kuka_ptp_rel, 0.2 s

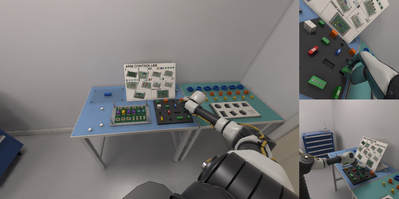R joints -7 60 84 33 -49 36, 401 -643 54, -7 -13 -99, 87 -50 0, 10, tips 15 34 124, 24 59 125, 7 59 125, -10 43 56, -22 42 51. Torso joints 321. Base. Head -36 40. Camera 86 -56 687, 59 -45 -68, -59 -81 3

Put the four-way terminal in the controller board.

PTP_REL {A1 -0.35, A2 0.43, A3 2.39, A4 -1.20, A5 -1.06, A6 2.69}
GRIP(0.0)
